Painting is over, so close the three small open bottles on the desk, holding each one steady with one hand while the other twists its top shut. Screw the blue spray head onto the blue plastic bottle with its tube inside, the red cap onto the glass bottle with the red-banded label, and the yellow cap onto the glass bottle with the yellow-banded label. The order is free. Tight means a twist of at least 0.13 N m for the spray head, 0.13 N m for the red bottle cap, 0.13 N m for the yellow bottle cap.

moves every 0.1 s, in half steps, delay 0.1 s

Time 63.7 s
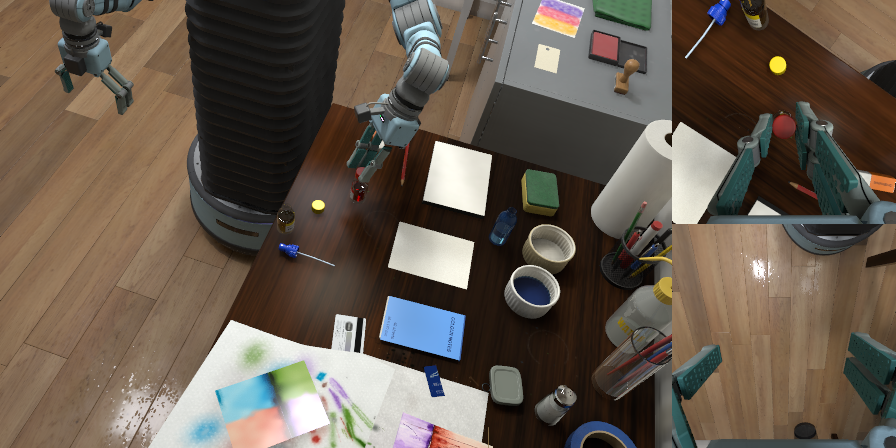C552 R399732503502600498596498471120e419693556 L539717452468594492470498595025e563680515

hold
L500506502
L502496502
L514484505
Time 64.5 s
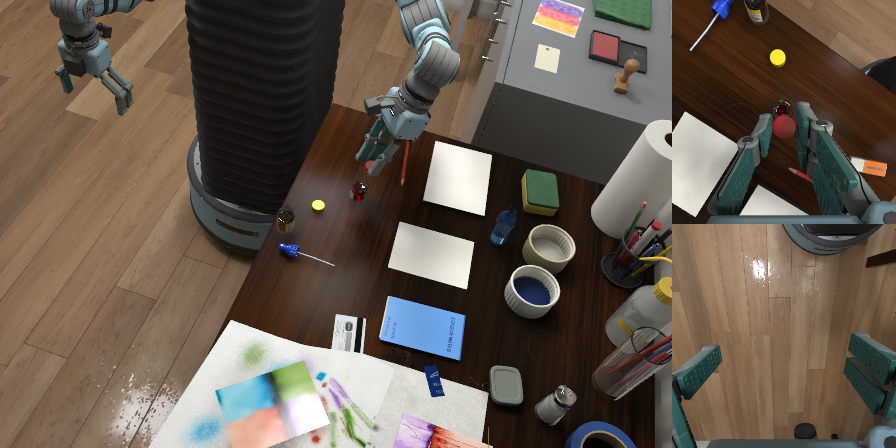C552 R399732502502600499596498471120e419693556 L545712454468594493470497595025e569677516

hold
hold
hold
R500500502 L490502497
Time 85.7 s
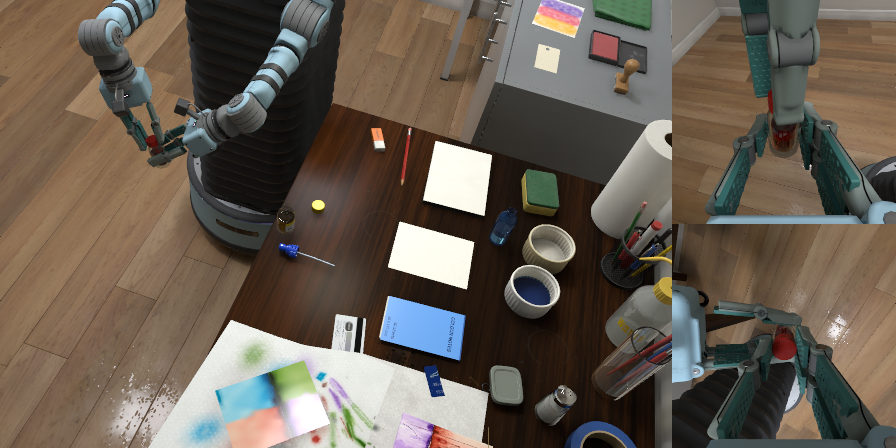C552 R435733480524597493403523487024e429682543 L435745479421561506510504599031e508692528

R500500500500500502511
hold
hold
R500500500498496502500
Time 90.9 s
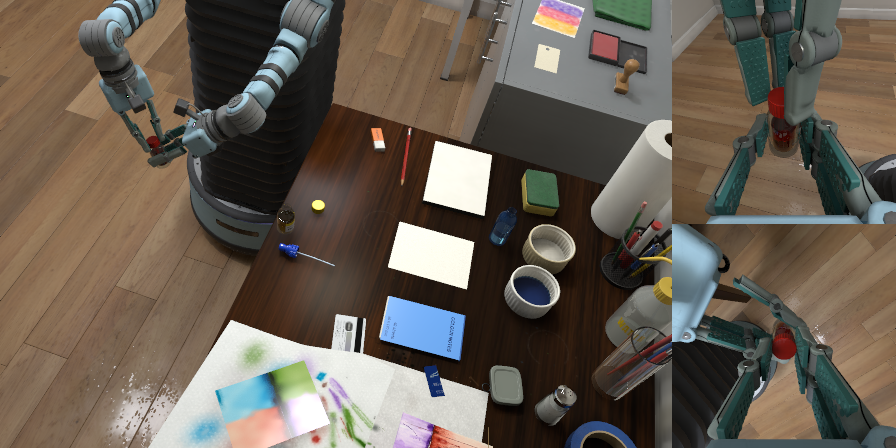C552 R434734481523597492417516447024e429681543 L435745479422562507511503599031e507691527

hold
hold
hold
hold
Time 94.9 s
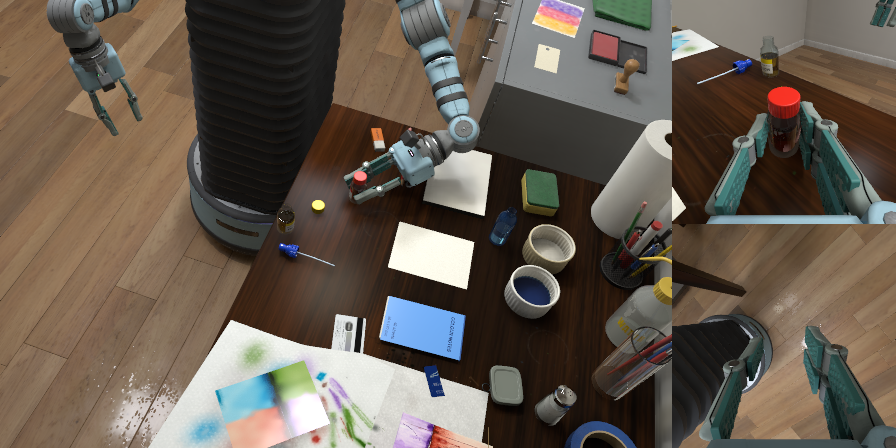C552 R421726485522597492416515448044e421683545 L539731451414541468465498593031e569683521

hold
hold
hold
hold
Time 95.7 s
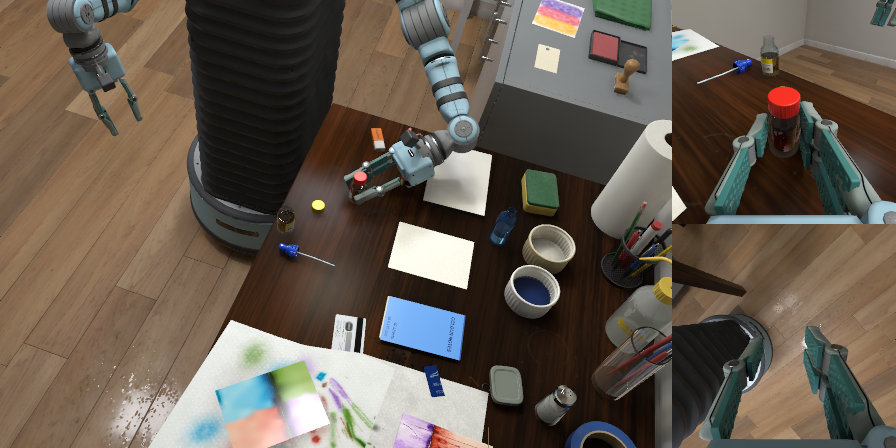C552 R421726485522597492416515448044e421683545 L539731451414541468465498593031e568682521

hold
hold
L504500502
L513496507
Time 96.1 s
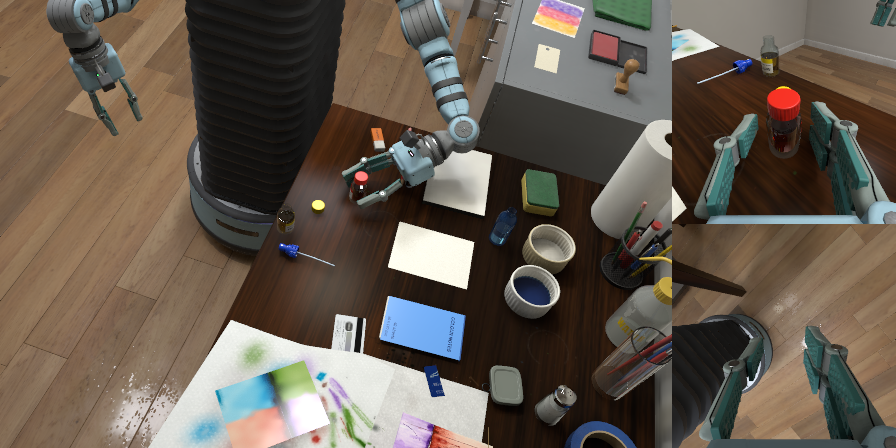C552 R421726485522597492416515448044e421683545 L539732451414541468465498593056e568682521

L525492510
L537482515500502500500
L537468515502504498500
L510456505507512491500
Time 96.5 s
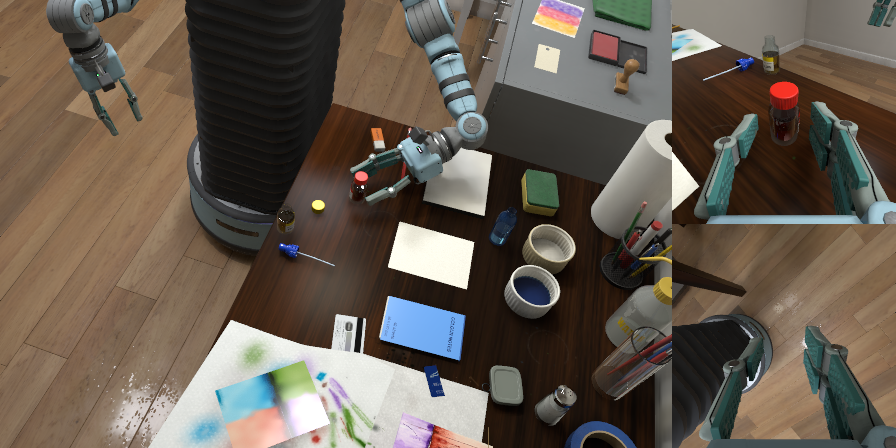C552 R421726485522597492416515448044e421683545 L545729454414541469465498594056e574681524

L476448494513518483486
L441454485520520472500
L419468481523520462500
L420484477524510452500
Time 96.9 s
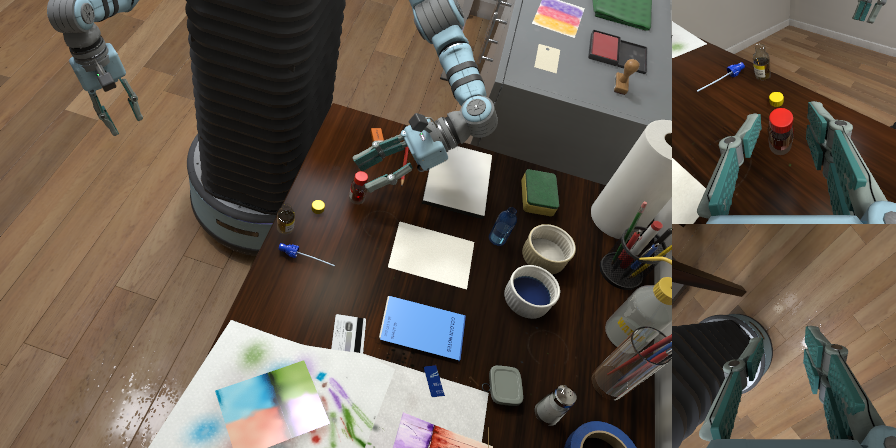C552 R421726485522597492416515448044e421683545 L538719452420558486476491597042e570678518

L430496476521496443500
L446504474515480441500
L460510471508470445500
L470510478504468456500
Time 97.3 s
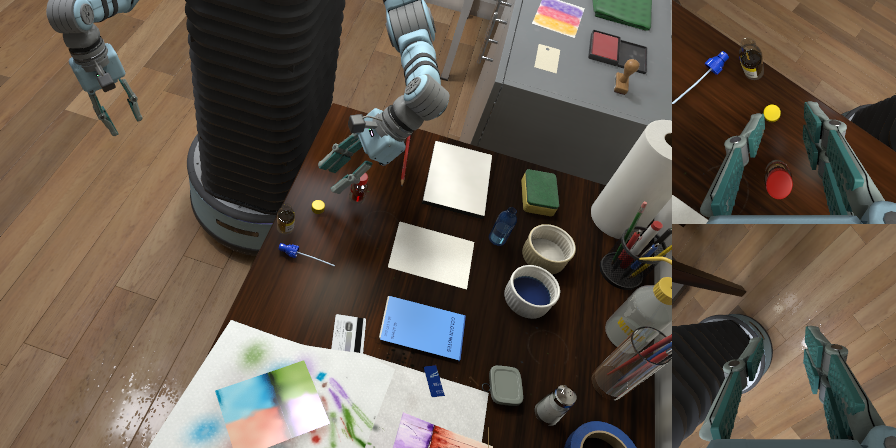C552 R421726485522597492416515448044e421683545 L524719447452587492465489593042e553680511

L479506486500474472500
L489502493499486486500
L496500498498496496500
hold
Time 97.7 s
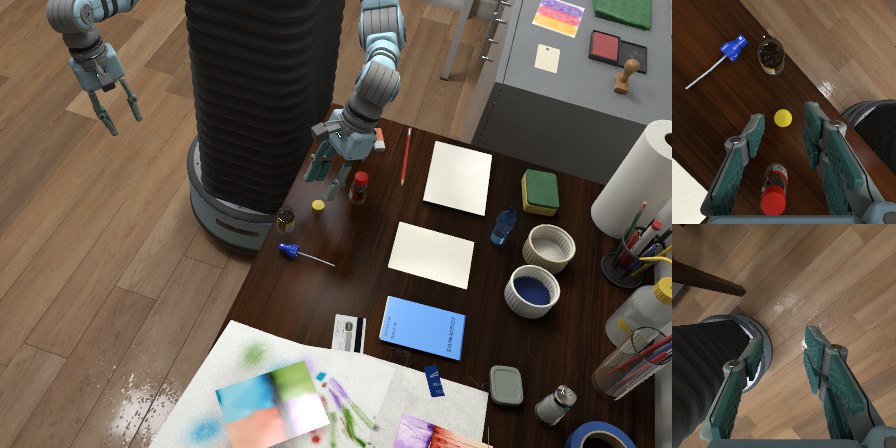C552 R421726485522597492416515448044e421683545 L520720444470594487450496586042e545682510

L502502502500500500500
L502504502
L500514500
L498526498
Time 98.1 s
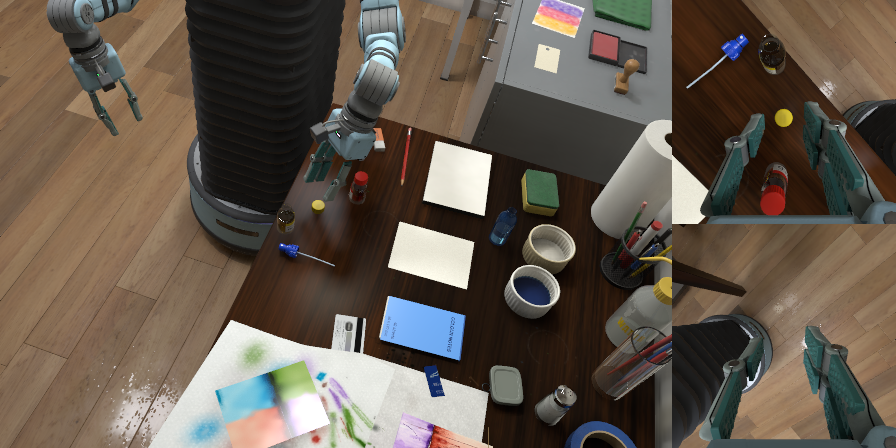C552 R421726485522597492416515448044e421683545 L520721444470595486450497586042e545682511

L498536498
L500538498
R500500500 L498534500
L498528500
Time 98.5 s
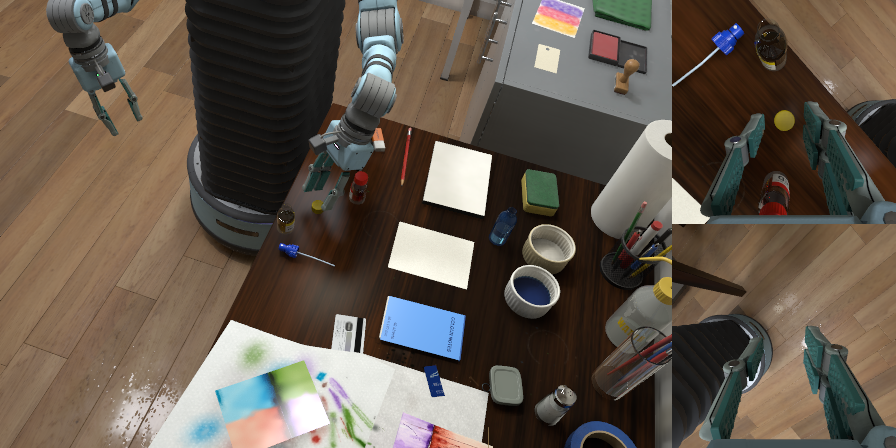C552 R421726485522597492416515448044e421683545 L520729443470595487450496586042e544683511

L500520500
L500514502
hold
L500502500
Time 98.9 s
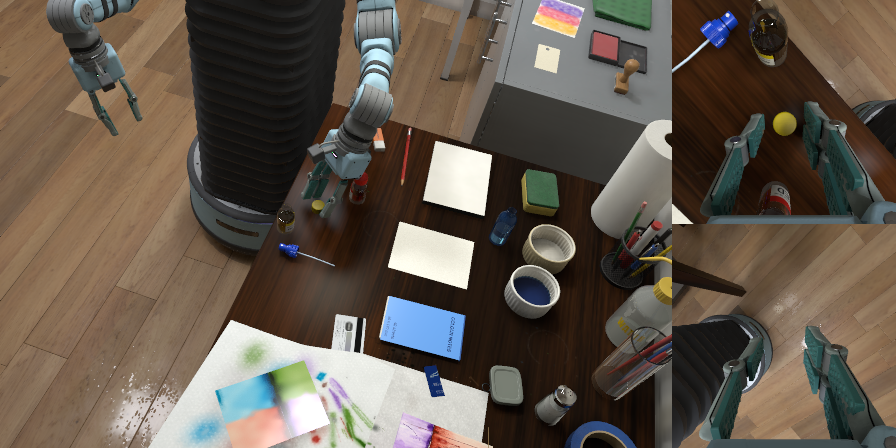C552 R421726485522597492416515448044e421683545 L519733443470595487450496586042e544684512

hold
hold
L500498500500500500460
L500498500500500500460
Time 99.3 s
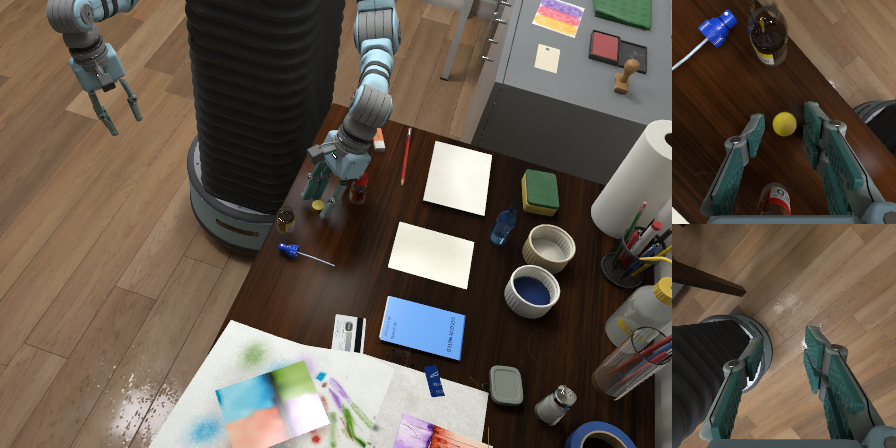C552 R421726485522597492416515448044e421683545 L519733443470595486450496586042e544684512

L500500500500500500460
L500500500500500500469
hold
hold
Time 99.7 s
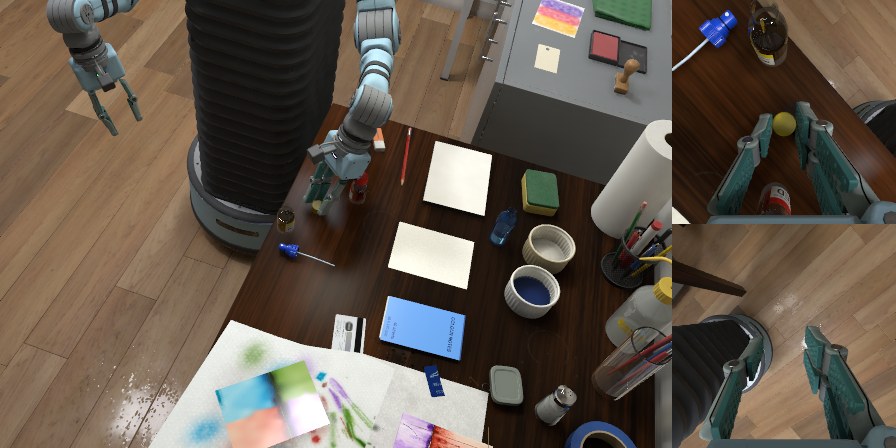C552 R421726485522597492416515448044e421683545 L519733443470594487450496586025e544684512

L500496500
L500484500
L500468500
L494448496500498500500
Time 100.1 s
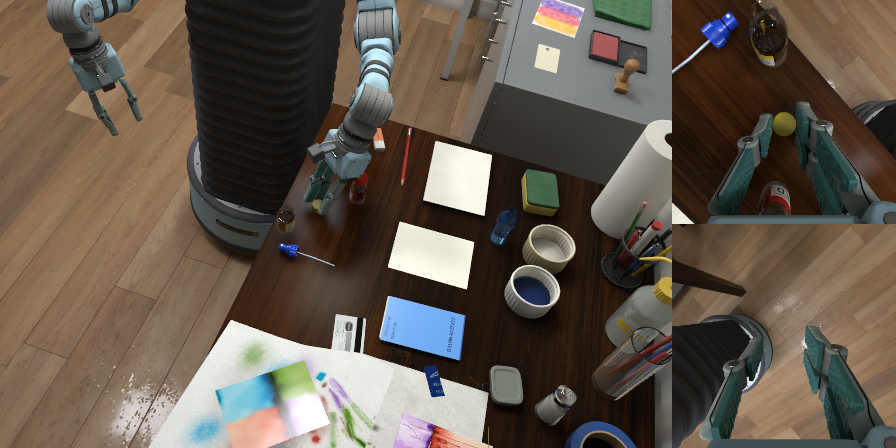C552 R421726485522597492416515448044e421683545 L519731443470594486450497586025e544684512

L485434491500492500500
L470426478500480502500
L456430468500470502500
L454452468500466500500
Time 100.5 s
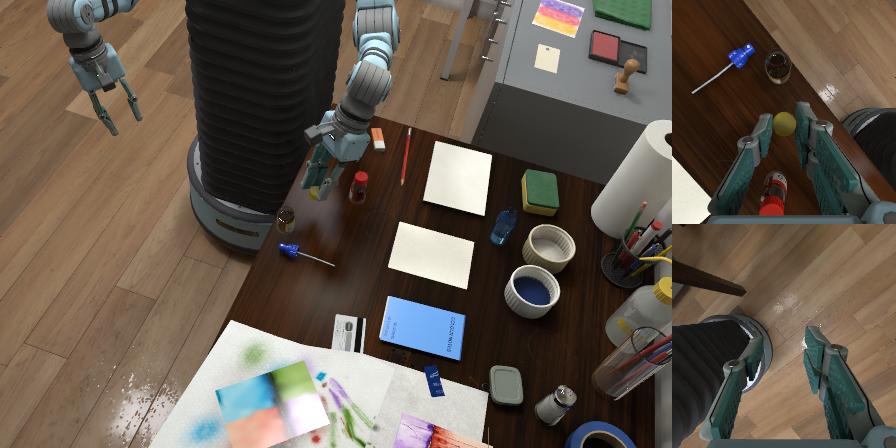C552 R421726485522597492416515448044e421683545 L515716439471594483440497580025e539679507

L464474477500468500500
L481490488500480500500
L494498498
hold
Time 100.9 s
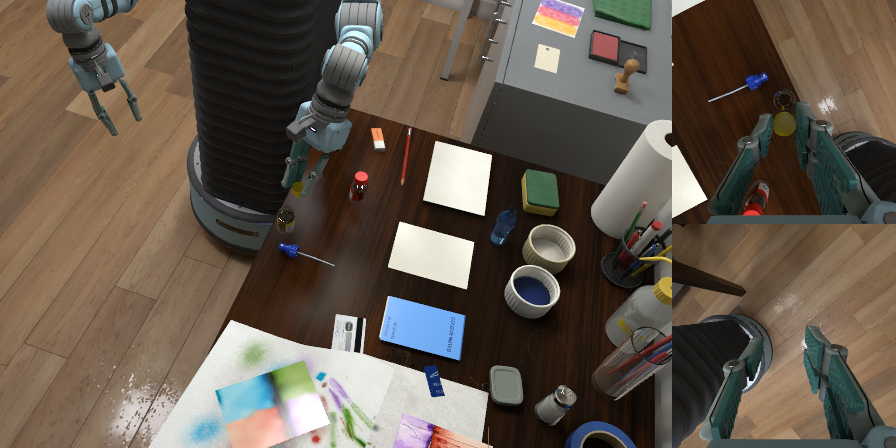C552 R421726485522597492416515448044e421683545 L508711435476595479427496568025e533676505

hold
L495502492
L485504483
L478506478
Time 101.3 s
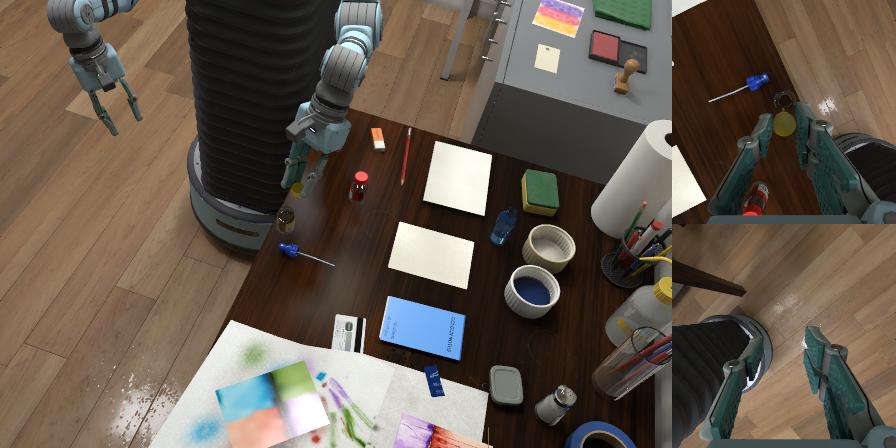C552 R421726485522597492416515448044e421683545 L507712434475595479427496568025e531674504

L478510480
L485512487
L494510494
L498506498
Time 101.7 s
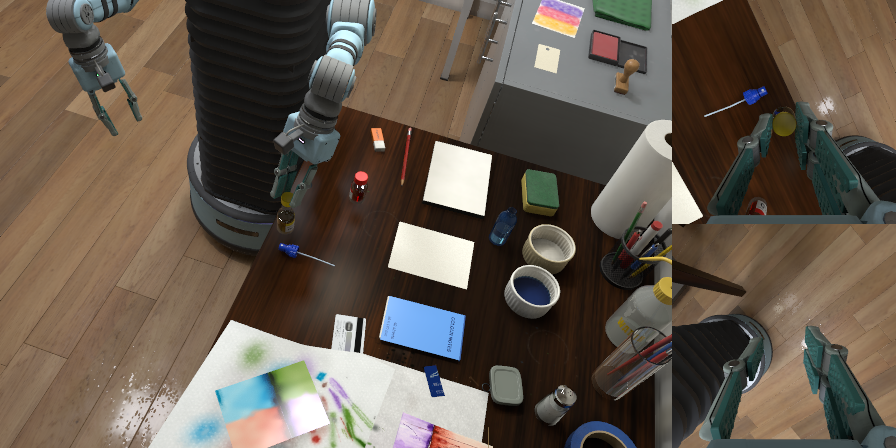C552 R421726485522597492416515448044e421683545 L504714430475595479427496568025e528671502

L500502500
hold
L500500500
L500502500
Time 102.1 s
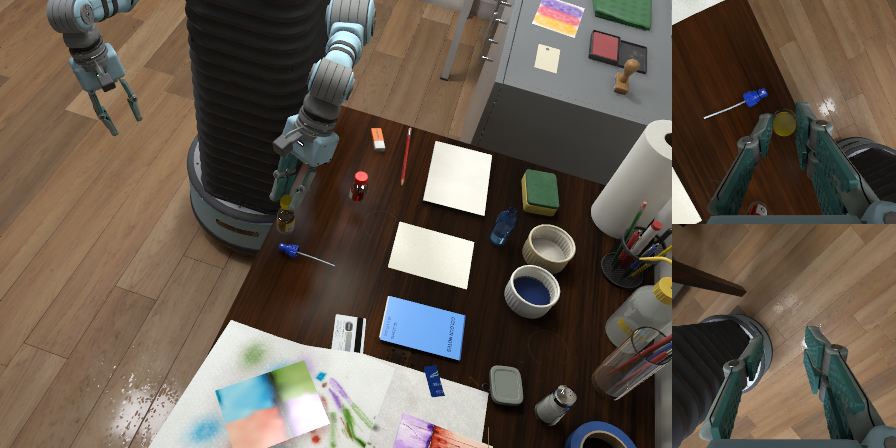C552 R421726485522597492416515448044e421683545 L504715430475594478427496568025e528671502

L500506500
L498512500
L498514500
L500510498
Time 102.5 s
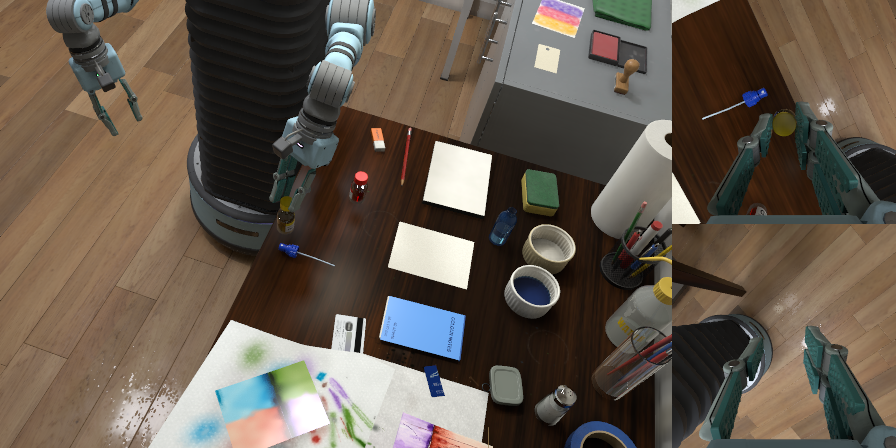C552 R421726485522597492416515448044e421683545 L503717430475594479427496568025e528671502

hold
L500500500
L500500502
hold
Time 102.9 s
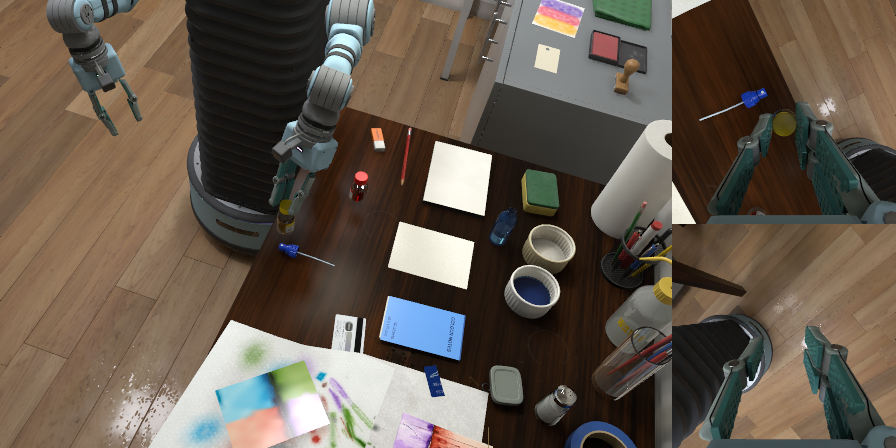C552 R421726485522597492416515448044e421683545 L503718430475594478427496568025e528672503

hold
L500500500500500500522
hold
hold
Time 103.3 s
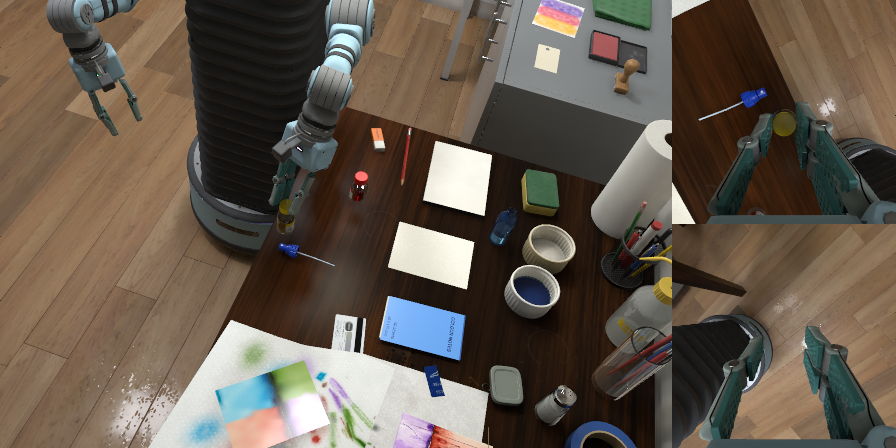C552 R421726485522597492416515448044e421683545 L503718430475594478427497568033e528672503

hold
L500496502
L502486504
L506476504498500500500
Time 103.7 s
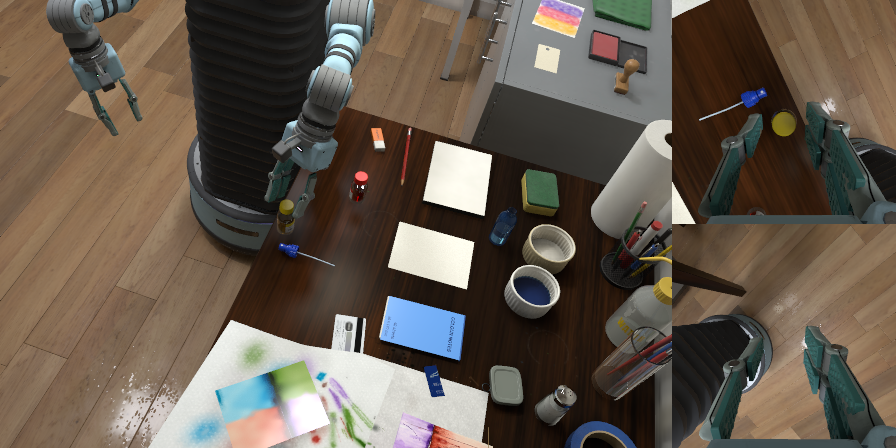C552 R421726485522597492416515448044e421683545 L503717430475594478427497568047e528672503

L507472507494498504500
L509474509489496509510
L509486511481496517500
L509500513472494520500
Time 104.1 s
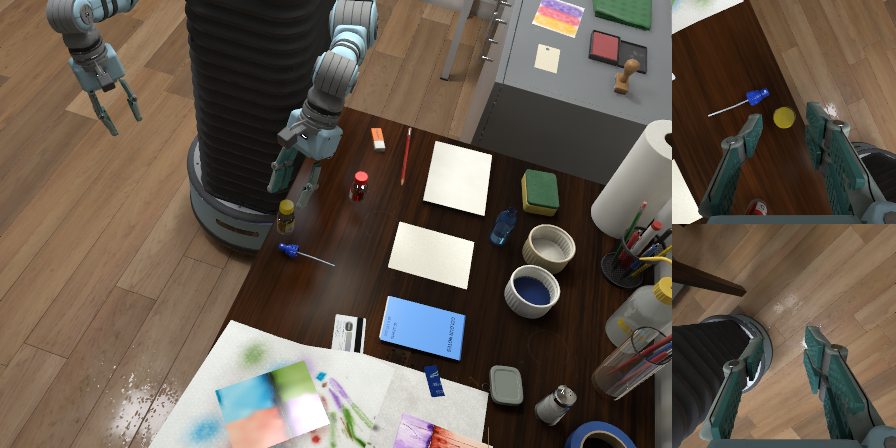C552 R421726485523597492416515448044e421683545 L505711432472591471425498567047e534679507

L511508517464492521500
L512514523460492521500
L512524525460492523500
L510534525460490525500
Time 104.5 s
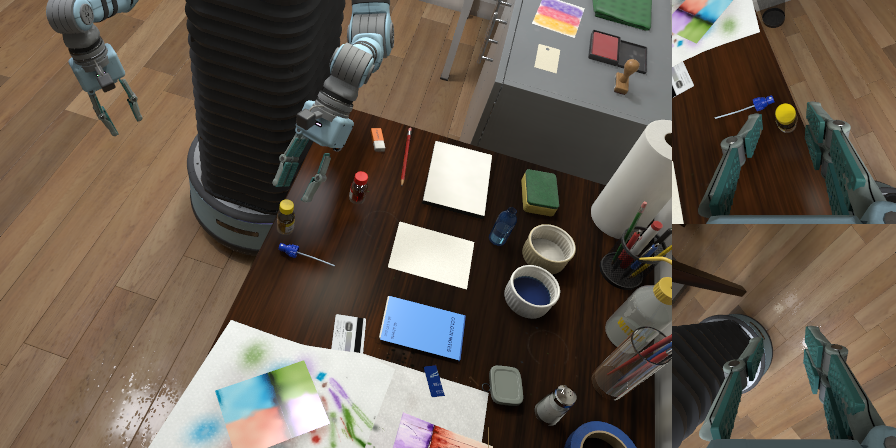C552 R421726485523597492416515448044e421683545 L507713436462575446421504562056e546695524

L504542522462488529500
L500546522465488531500
L503542516474486528500
L505530508482486523500
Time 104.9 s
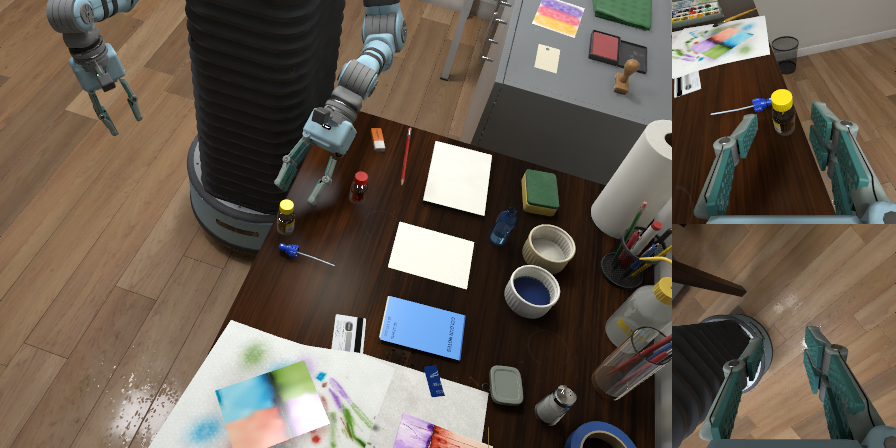C552 R421726485523597492416515448044e421683545 L508723440454549426415502553057e552703542

L504516504491492513500
hold
hold
hold
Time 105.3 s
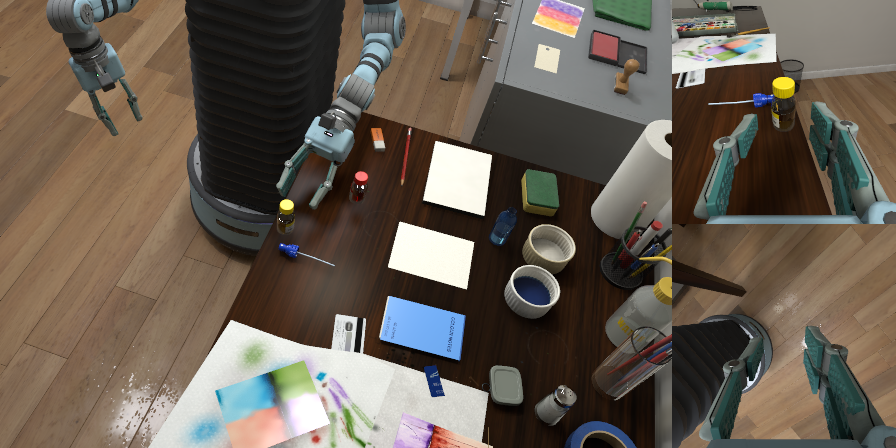C552 R421726485522597492416515448044e421683545 L509725441454541421413498549057e552704545

L495512488
L486522473498500500500
L479526462
L475526458
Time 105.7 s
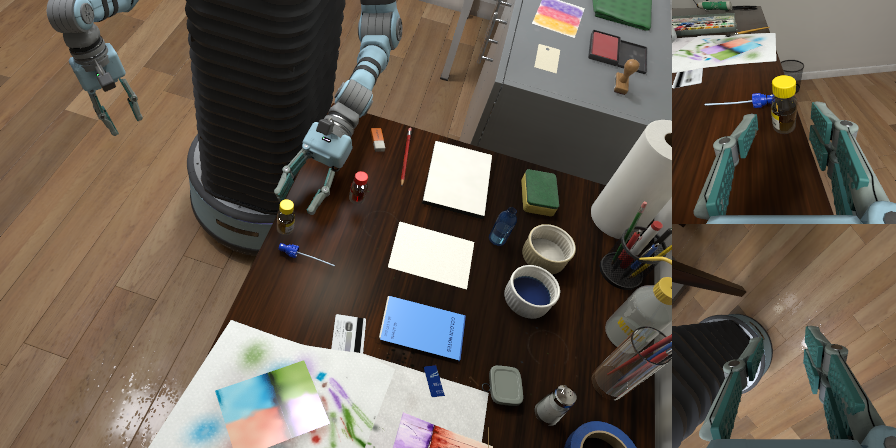C552 R421726485522597492416515448044e421683545 L507728437454540421413498549057e547703541

L479518464
L486510479
L495504492
hold
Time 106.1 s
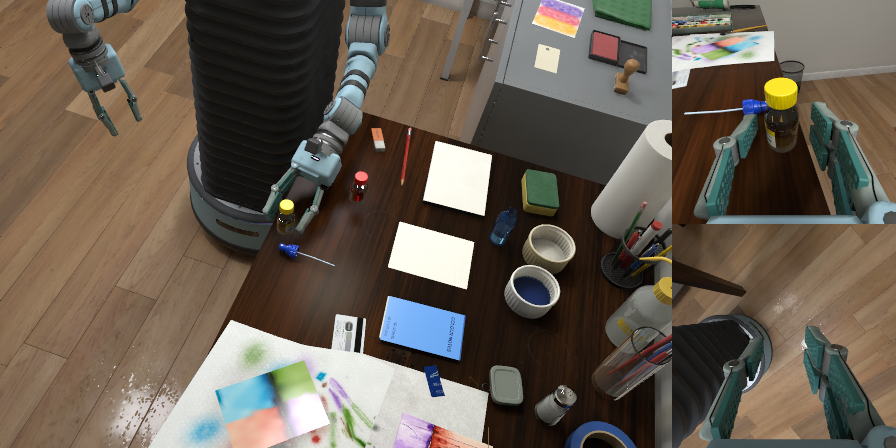C552 R421726485522597492416515448044e421683545 L503732430454540420413498549057e542702535

L500500500
hold
hold
L500500500500500500460
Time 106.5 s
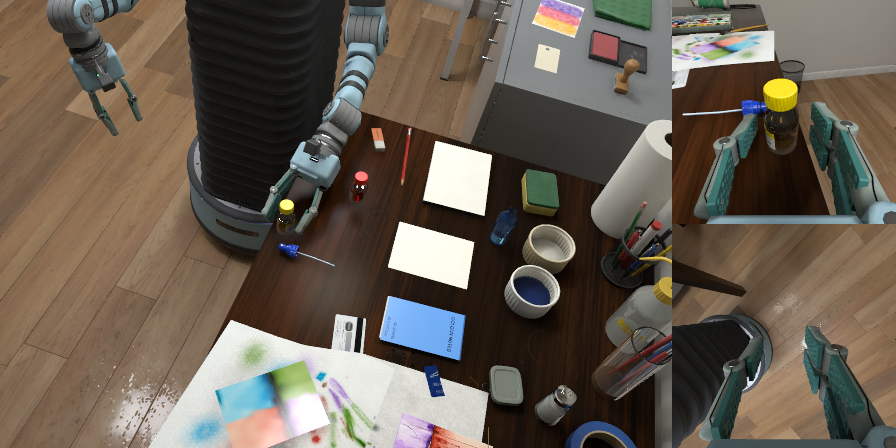C552 R421726485522597492416515448044e421683545 L503732430455540420413498549057e542702535

L500500500500500500460
L500500500500500500460
L500498500500500500460
L500498500500500500490
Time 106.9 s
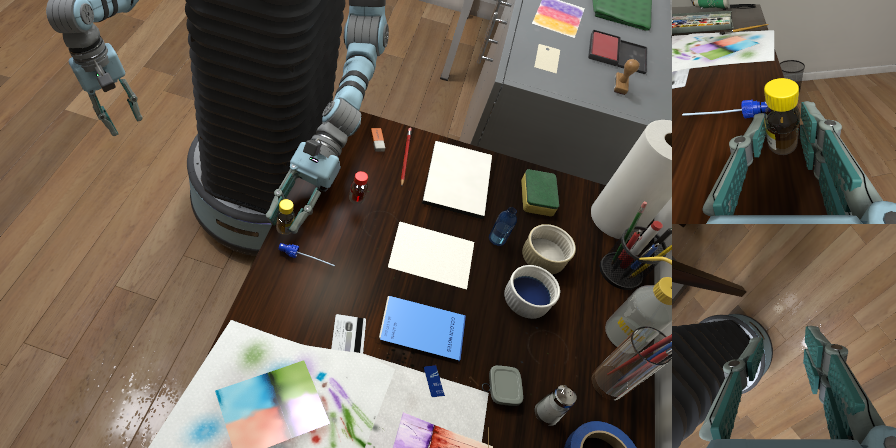C552 R421726485522597492416515448044e421683545 L502732430454540421413498549032e541702535

L500500500500500500490
L500498500500500500490
L500488500
L500478500
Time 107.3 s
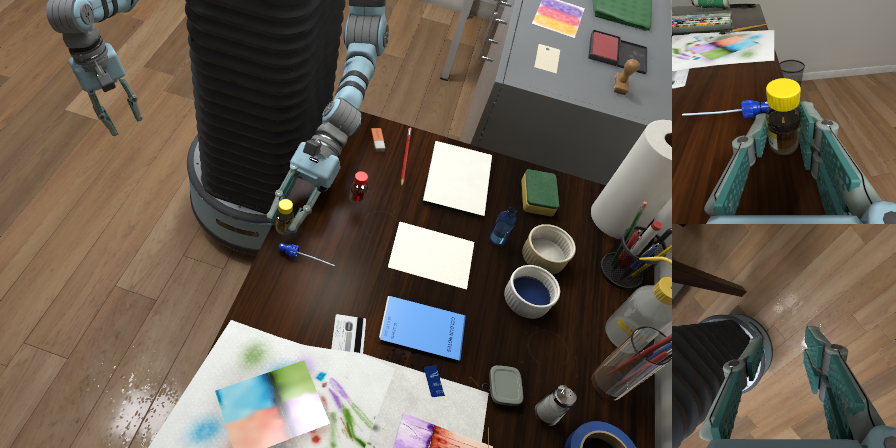C552 R421726485522597492416515448044e421683545 L502732430454540421413498549032e542702535

L502466502
L502460502
L500466500
L500474498
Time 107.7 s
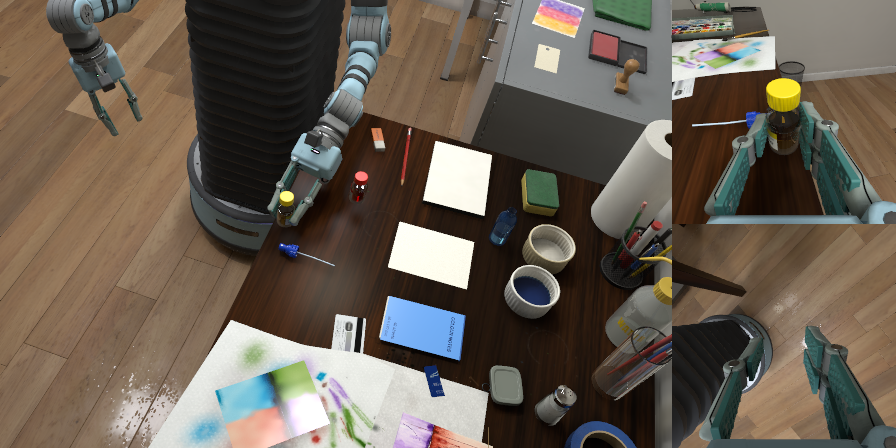C552 R421726485522597492416515448044e421683545 L503725430455541421413498549032e543701535

L500486500
hold
hold
R500500498494484502500 L473502508500512494500
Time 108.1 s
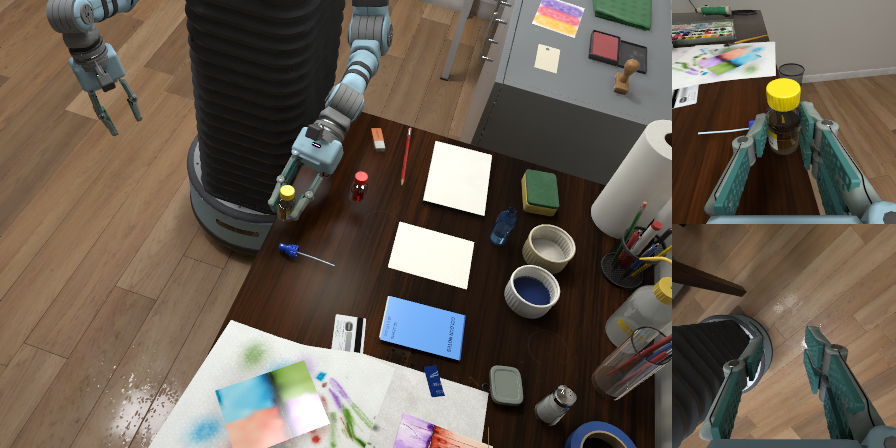C552 R421726485522597492416515448044e421683545 L503722430455540421413498549032e544701535

R502498496488464503500 L444506520503524486500
R502498494484444505500 L419512536506538480500
R505496492479430506500 L402516548508552479500
R505496492477424508500 L397524560507556483500
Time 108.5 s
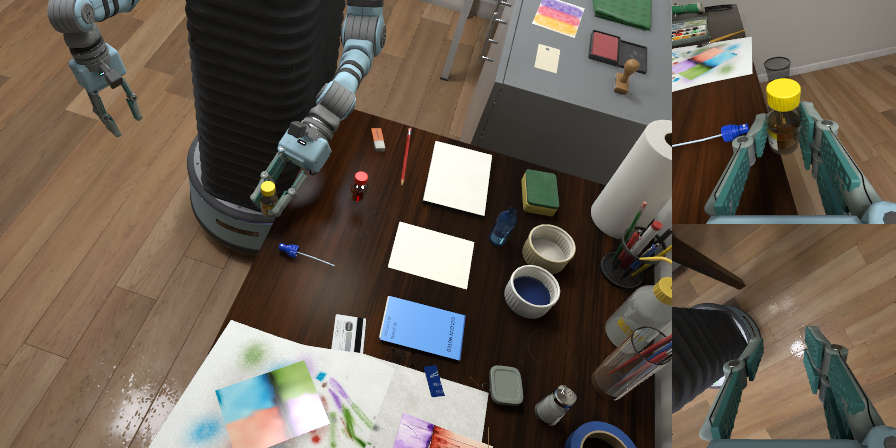C552 R421726485523597490437506422044e421683545 L489725436444548432425506566032e536701533

R504496494479424508500 L402532568509556489500
R504496496479420508500 L407540579511556491500
R504494496479422508500 L415544581509554493500
R504494496479422508500 L415548585508554495500
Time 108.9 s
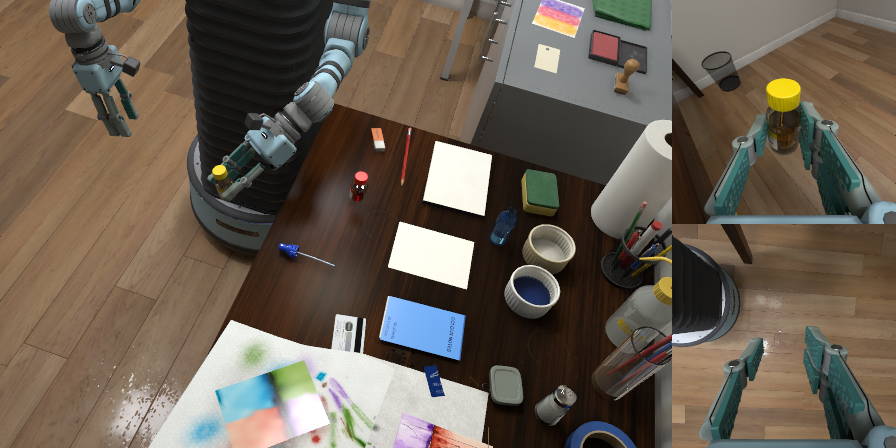C552 R421726484523596487492489401044e422682544 L469733451428557462458507590032e527700532

R504496496479422508500 L419548586506550496500
R504498498479422508500 L425542582506546498500
R506498498479422508500 L427536578506540498500
R506496498479422508500 L427526560504532498500
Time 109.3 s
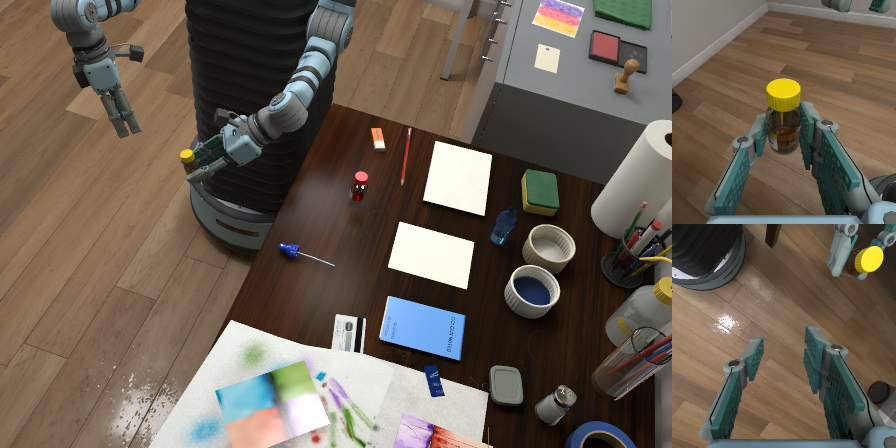C552 R420725483525596486549475416044e423682544 L452743469420560491492504600032e518698531

R504496498479422510500 L427518540500524496500
R504498498481422511500 L438508525500518496500
R504500498481422509500 L455502516498512496500
R506498498479422508500 L475500508
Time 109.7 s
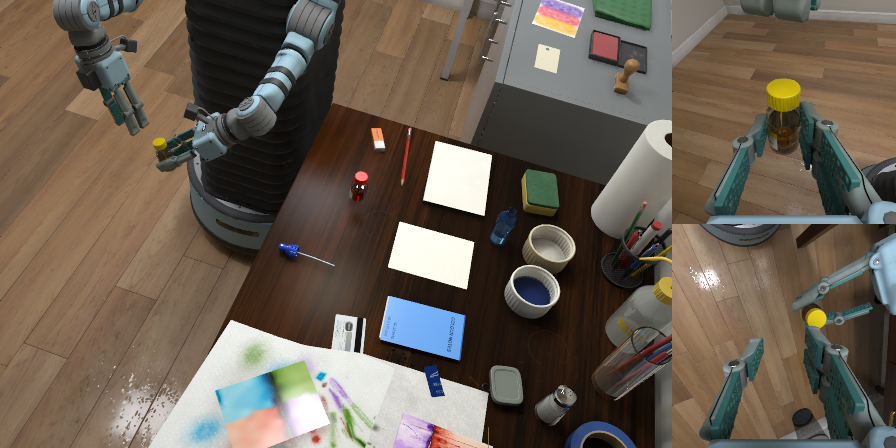C552 R420725481526596487589471464044e423682544 L437746478421561505509503600032e508691527

R506498500479424508500
R506498500481422511500
R504500498481422511500
R504500498481422509500
